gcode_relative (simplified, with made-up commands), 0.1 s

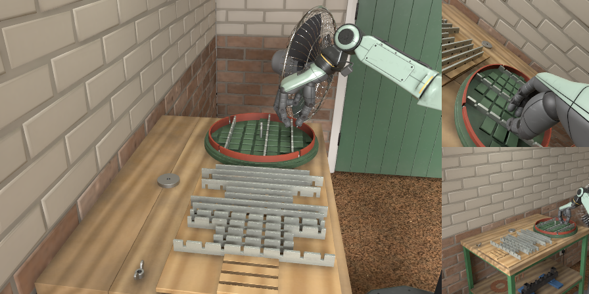R 403 -278 75, 3 -1 -100, 95 -31 3, 12, tips 19 41 148, 31 72 150, 8 72 150, -13 48 79. Base. Camera 776 733 514, -14 -88 -44, -99 16 -1

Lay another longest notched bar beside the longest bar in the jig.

G91 G1 X2.4 Y5.7 Z1.0 A0.0 B0.0 C1.2 S11.4
